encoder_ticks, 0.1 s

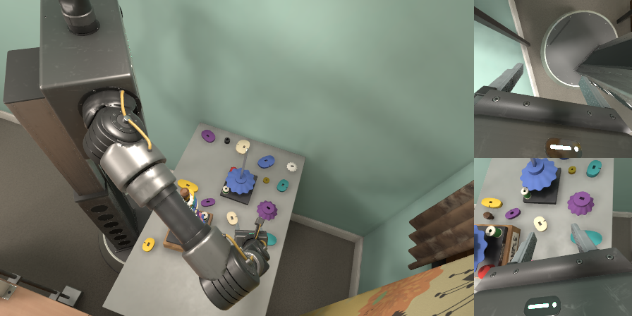R joints 56 60 -121 85 2 22 -136, 408 -360 869, 22 66 -72, 95 -32 0, 69. L joints -43 4 -15 80 -2 -17 131, 43 164 671, 30 -22 -93, -86 -48 -16, 110. Torso joints 939. Base. Camera 151 -684 1967, 24 48 -84, 95 -30 9
2685,2732,669,3011,2068,2293,501,69,1556,2098,1880,2958,2031,1852,3533,110,939,0,0,2048

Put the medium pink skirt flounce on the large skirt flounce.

2627,2767,686,2934,2119,2366,512,73,1556,2098,1880,2959,2030,1852,3534,110,939,0,0,2048
